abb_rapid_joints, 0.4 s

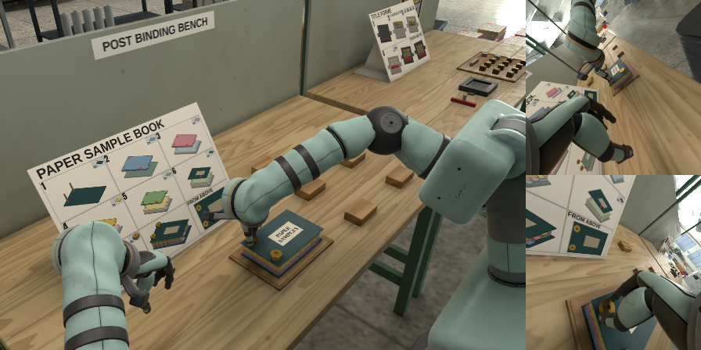R joints 136 18 -111 70 136 -111 168, 594 15 62, 0 0 -100, 49 -87 0, 10, tips 13 24 104, 13 54 105, 6 38 53. L joints 78 81 -38 91 147 -96 -15, 564 286 129, 0 0 -100, -25 97 0, 29, tips 12 -11 105, 13 -67 105, 5 -37 62. Torso joints 105. Base. Camera 98 558 711, 54 -63 -55, -75 -66 1
T_ROB_R: MoveAbsJ [135.7,18.0,-110.7,70.2,136.5,-111.0,168.1], vmax, fine, tool0;
T_ROB_R: g_MoveTo 10.0;
T_ROB_R: Set_thumb [12.7,23.5,104.3];
T_ROB_R: Set_index [12.6,54.3,105.1];
T_ROB_R: Set_middle [5.8,38.0,53.0];
T_ROB_L: MoveAbsJ [78.4,81.2,-37.9,90.9,147.2,-96.1,-15.3], vmax, fine, tool0;
T_ROB_L: g_MoveTo 28.7;
T_ROB_L: Set_thumb [12.5,-10.8,104.7];
T_ROB_L: Set_index [12.5,-67.1,105.5];
T_ROB_L: Set_middle [5.5,-37.0,62.1];
Set_torso [104.7];
Set_base [0.0,0.0,0.0];

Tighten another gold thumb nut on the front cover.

T_ROB_R: MoveAbsJ [134.4,23.3,-106.6,79.1,124.4,-105.4,158.6], vmax, fine, tool0;
T_ROB_R: g_MoveTo 12.7;
T_ROB_R: Set_thumb [12.8,21.4,104.4];
T_ROB_R: Set_index [12.5,56.6,105.2];
T_ROB_R: Set_middle [5.8,37.6,53.3];
T_ROB_L: g_MoveTo 28.9;
T_ROB_L: Set_thumb [12.4,-10.9,104.7];
T_ROB_L: Set_index [12.6,-66.8,105.5];
T_ROB_L: Set_middle [5.5,-36.9,61.4];
Set_base [-0.1,-0.1,0.0];
